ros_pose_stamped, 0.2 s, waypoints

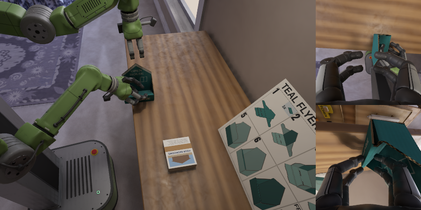R 462 53 797, 68 19 -70, -11 98 16, 22, tips 17 -17 143, 18 21 146, -18 22 148, -18 -21 147. L 475 145 935, 6 0 -100, -8 -100 0, 22, tips 19 19 130, 18 -19 130, -18 -19 131, -18 19 130. Base. Camera 369 -500 1406, 19 60 -78, 96 -28 1
right_pose: {position: {x: 0.4624, y: 0.0530, z: 0.7967}, orientation: {x: -0.021, y: 0.923, z: 0.096, w: 0.372}}
right_gripper: {position: 0.0217}
right_thumb: {thumb_x: 0.0175, thumb_y: -0.0168, thumb_z: 0.1430}
right_index: {index_x: 0.0184, index_y: 0.0210, index_z: 0.1464}
right_middle: {middle_x: -0.0184, middle_y: 0.0220, middle_z: 0.1478}
right_ring: {ring_x: -0.0184, ring_y: -0.0209, ring_z: 0.1468}
left_pose: {position: {x: 0.4754, y: 0.1449, z: 0.9346}, orientation: {x: -0.999, y: 0.040, z: -0.030, w: 0.001}}
left_gripper: {position: 0.0225}
left_thumb: {thumb_x: 0.0185, thumb_y: 0.0193, thumb_z: 0.1303}
left_index: {index_x: 0.0184, index_y: -0.0192, index_z: 0.1304}
left_middle: {middle_x: -0.0184, middle_y: -0.0194, middle_z: 0.1307}
left_ring: {ring_x: -0.0184, ring_y: 0.0191, ring_z: 0.1303}
base: {forward: 0.0000, left: 0.0000, turn_left: 0.000}

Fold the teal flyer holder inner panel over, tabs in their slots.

right_pose: {position: {x: 0.4628, y: 0.0522, z: 0.7938}, orientation: {x: 0.000, y: 0.931, z: 0.107, w: 0.348}}
right_gripper: {position: 0.0055}
right_thumb: {thumb_x: 0.0159, thumb_y: -0.0127, thumb_z: 0.1404}
right_index: {index_x: 0.0184, index_y: 0.0195, index_z: 0.1461}
right_middle: {middle_x: -0.0184, middle_y: 0.0225, middle_z: 0.1480}
right_ring: {ring_x: -0.0184, ring_y: -0.0207, ring_z: 0.1462}
left_pose: {position: {x: 0.4753, y: 0.1684, z: 0.9437}, orientation: {x: -0.999, y: 0.004, z: -0.051, w: -0.001}}
left_gripper: {position: 0.0226}
left_thumb: {thumb_x: 0.0185, thumb_y: 0.0195, thumb_z: 0.1309}
left_index: {index_x: 0.0184, index_y: -0.0190, index_z: 0.1310}
left_middle: {middle_x: -0.0184, middle_y: -0.0195, middle_z: 0.1299}
left_ring: {ring_x: -0.0184, ring_y: 0.0193, ring_z: 0.1296}
